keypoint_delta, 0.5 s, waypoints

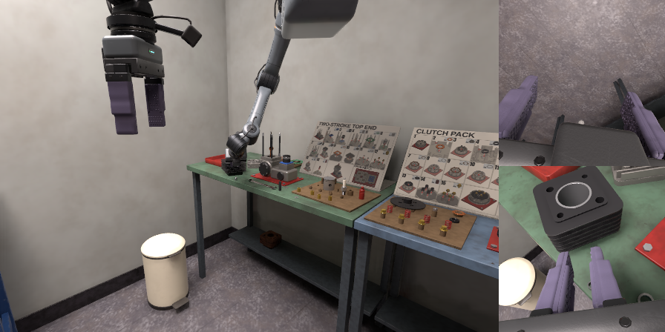R -72 316 1255, -9 59 81, 99 0 12, 21. L -174 41 442, 0 100 0, 9 0 100, 94. Base. Camera 403, 0 25 97, 100 1 0

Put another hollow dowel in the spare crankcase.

R507517494509498504509498499 L500500500500500500500500500 B500500500
